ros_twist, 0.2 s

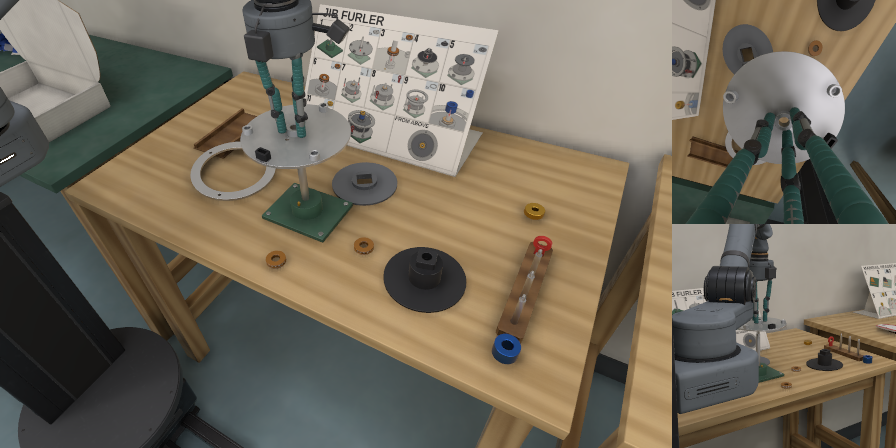R 489 430 215, 0 0 -100, 91 -41 0, 29. Base. Camera 921 -99 631, -40 59 -70, 86 51 -6

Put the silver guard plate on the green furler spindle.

twist: {linear: {x: -0.001, y: 0.001, z: -0.027}, angular: {x: 0.00, y: 0.00, z: 0.00}}
gripper: {position: 0.024}
cmd_vel: {linear: {x: 0.000, y: 0.000}, angular: {z: 0.00}}
